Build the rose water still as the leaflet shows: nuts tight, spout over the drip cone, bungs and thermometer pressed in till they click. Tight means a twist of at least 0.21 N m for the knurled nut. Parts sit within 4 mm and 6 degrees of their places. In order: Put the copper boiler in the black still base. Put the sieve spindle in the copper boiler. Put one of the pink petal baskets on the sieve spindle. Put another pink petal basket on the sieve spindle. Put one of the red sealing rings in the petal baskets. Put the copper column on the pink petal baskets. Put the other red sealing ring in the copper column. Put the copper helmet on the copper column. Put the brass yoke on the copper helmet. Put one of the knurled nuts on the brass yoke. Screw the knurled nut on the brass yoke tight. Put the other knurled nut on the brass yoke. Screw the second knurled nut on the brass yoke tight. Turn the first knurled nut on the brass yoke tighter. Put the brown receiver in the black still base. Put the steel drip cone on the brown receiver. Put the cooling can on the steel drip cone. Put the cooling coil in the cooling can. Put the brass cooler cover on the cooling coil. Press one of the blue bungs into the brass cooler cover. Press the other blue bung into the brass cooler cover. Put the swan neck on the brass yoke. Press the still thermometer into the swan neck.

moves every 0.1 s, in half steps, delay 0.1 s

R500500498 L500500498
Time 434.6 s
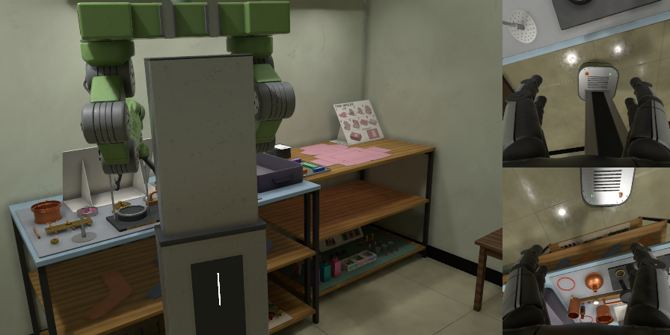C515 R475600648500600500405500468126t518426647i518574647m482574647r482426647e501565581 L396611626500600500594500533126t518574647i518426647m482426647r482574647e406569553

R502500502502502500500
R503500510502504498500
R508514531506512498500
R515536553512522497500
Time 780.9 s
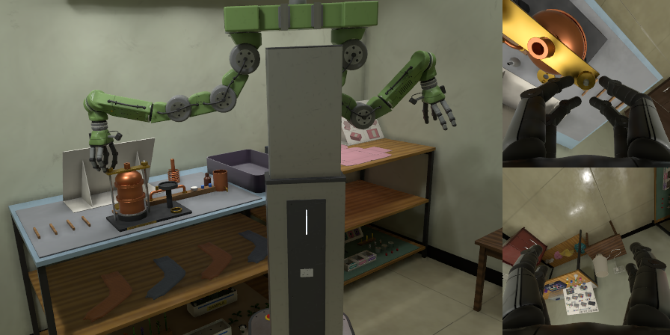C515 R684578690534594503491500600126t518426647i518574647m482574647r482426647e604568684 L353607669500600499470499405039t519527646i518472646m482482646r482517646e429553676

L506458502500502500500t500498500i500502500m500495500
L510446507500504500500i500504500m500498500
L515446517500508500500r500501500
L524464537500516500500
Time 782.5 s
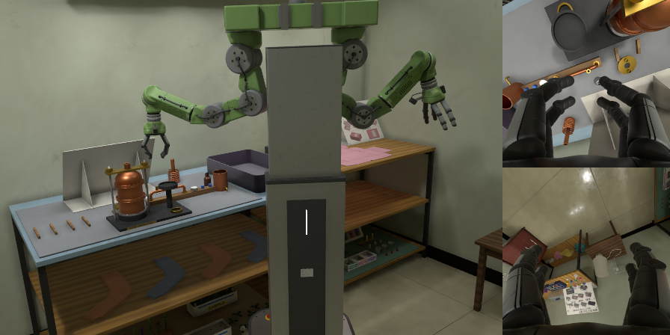C515 R684578690534594503491500600126t518426647i518574647m482574647r482426647e604568684 L395610723497600500401497484036t519526646i518474646m482475646r482526646e464563693

L586556573498572498500e548522505
L577556579500572496500e534518508
L569552586500570496500e521514515
L566544594500568498500e513510523
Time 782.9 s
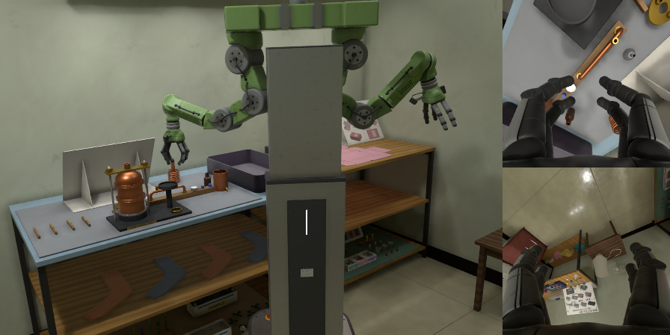C515 R685578690534594503491500600126t518426647i518574647m482574647r482426647e604568684 L412621739499600499406500535036t519526646i518474646m482475646r482526646e474568695

L566540600502568498500
L564538606502566498500
L560540606502564498500
L558538602502562500500
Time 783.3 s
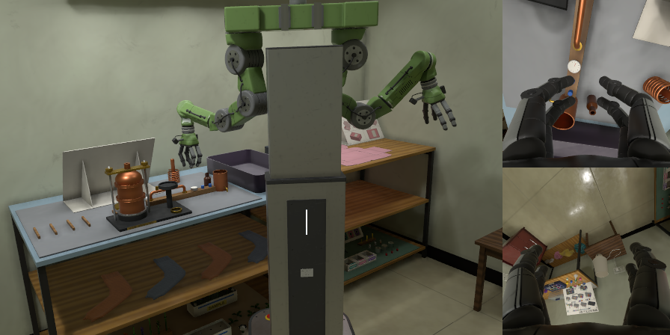C515 R684578690534594503491500600126t518426647i518574647m482574647r482426647e604568684 L425630760500600499433501575036t519526646i518474646m482475646r482526646e475570701

L553534589504556500500
L542524569504542500500
L527514546502528500500
L513504523
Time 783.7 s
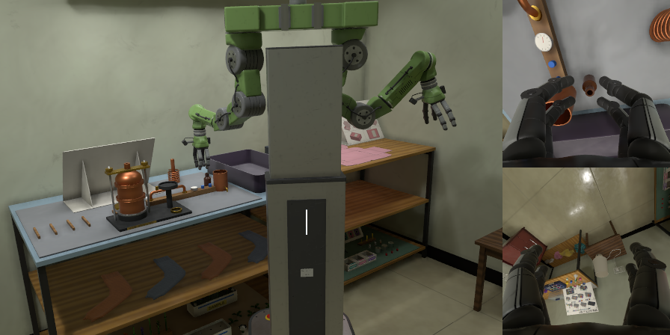C515 R684578690534594503491500600126t518426647i518574647m482574647r482426647e604568684 L435637777500600499464501593036t519526646i518474646m482475646r482526646e475570711

hold
hold
L498498496502500500500
L498498498
